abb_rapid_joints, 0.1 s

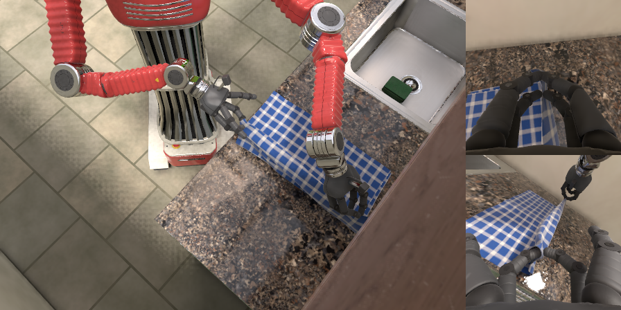R joints 57 7 -76 103 18 -48 103, 491 243 1039, 51 77 -38, 83 -33 45, 126, tips 18 -105 127, 18 79 144, -18 6 139, -18 -9 139. L joints 81 41 -78 55 -135 63 -32, 767 505 1030, 55 41 -73, 59 -81 0, 0, tips 18 2 147, 18 -7 148, -18 -9 148, -18 7 148. Torso joints 491. Camera 950 166 1990, -35 3 -93, 8 100 0
T_ROB_R: MoveAbsJ [57.4,7.2,-76.0,102.6,18.0,-47.6,102.9], vmax, fine, tool0;
T_ROB_R: g_MoveTo 126.1;
T_ROB_R: Set_thumb [18.5,-104.8,126.7];
T_ROB_R: Set_index [18.4,79.4,144.0];
T_ROB_R: Set_middle [-18.4,6.2,139.0];
T_ROB_R: Set_ring [-18.4,-9.0,139.4];
T_ROB_L: MoveAbsJ [81.2,41.2,-78.4,54.9,-135.0,62.5,-31.9], vmax, fine, tool0;
T_ROB_L: g_MoveTo 0.0;
T_ROB_L: Set_thumb [18.1,2.3,147.3];
T_ROB_L: Set_index [18.4,-6.9,147.9];
T_ROB_L: Set_middle [-18.4,-9.1,147.7];
T_ROB_L: Set_ring [-18.4,6.7,147.6];
Set_torso [491.5];

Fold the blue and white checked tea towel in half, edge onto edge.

T_ROB_R: MoveAbsJ [53.8,8.8,-73.5,99.8,20.0,-45.9,105.4], vmax, fine, tool0;
T_ROB_R: Set_index [18.4,79.5,144.0];
T_ROB_R: Set_middle [-18.4,-5.3,132.5];
T_ROB_R: Set_ring [-18.4,2.1,134.0];
T_ROB_L: MoveAbsJ [79.2,36.1,-79.3,48.6,-137.3,57.9,-30.7], vmax, fine, tool0;
T_ROB_L: Set_thumb [18.1,-24.4,130.2];
T_ROB_L: Set_index [18.4,30.5,121.5];
T_ROB_L: Set_middle [-18.4,28.6,123.1];
T_ROB_L: Set_ring [-18.4,-30.3,122.2];
